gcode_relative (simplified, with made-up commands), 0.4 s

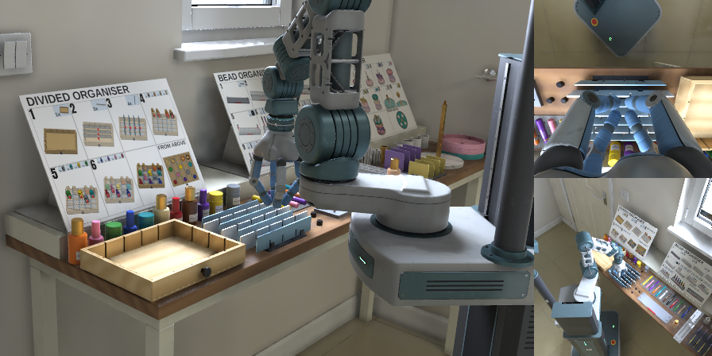R 288 -246 101, 0 0 -100, 100 -1 0, 17, tips 0 -18 158, 18 0 158, 0 18 158, -18 0 158. Base. Camera 512 1222 589, -13 -95 -29, -99 12 5

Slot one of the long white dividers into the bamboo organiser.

G91 G1 X-2.0 Y-4.4 Z-42.9 A0.0 B0.0 C0.0 S16.9
